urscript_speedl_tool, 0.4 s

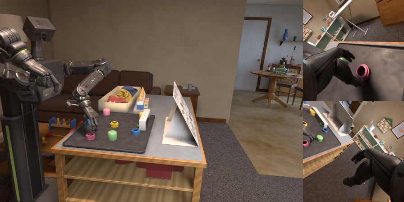R -376 188 728, 0 100 0, 98 0 18, 56, tips 13 5 105, 20 74 105, 5 74 105, -9 34 55, -18 33 50. L -310 461 1039, 0 100 0, -78 0 63, 63, tips 13 -2 104, 20 -77 105, 5 -77 105, -8 -34 55, -18 -33 50. Base. Camera 521, 1 27 96, 100 -4 0

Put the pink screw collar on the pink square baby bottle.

speedl(in_tool([0.000, 0.000, 0.000, 0.00, 0.00, 0.00]), a=5) # right
rq_move(77) # right
set_thumb([0.000, 0.000, 0.000]) # right
set_index([0.000, 0.000, 0.000]) # right
set_middle([0.000, 0.000, 0.000]) # right
set_ring([0.000, 0.000, 0.000]) # right
set_little([0.000, 0.000, 0.000]) # right
speedl(in_tool([0.000, -0.001, 0.072, -0.01, 0.00, 0.00]), a=5) # left
rq_move(61) # left
set_thumb([0.000, -0.004, 0.000]) # left
set_index([0.000, 0.005, 0.000]) # left
set_middle([0.000, 0.004, 0.000]) # left
set_ring([0.000, 0.000, 0.000]) # left
set_little([0.000, 0.000, 0.000]) # left
set_base([0.000, 0.000, 0.000])
